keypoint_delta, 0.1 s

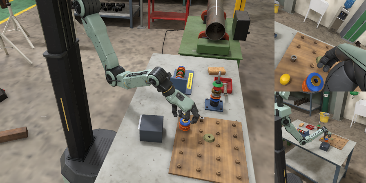R 217 814 969, 9 99 10, 86 -3 -50, 72, tips 19 11 149, 31 101 150, 8 102 150, -13 49 80. Base. Camera 894, -1 56 83, 100 2 0

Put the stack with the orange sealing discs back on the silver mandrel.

R504511500504499497496499501t500500500i500500500m500500500r500500500
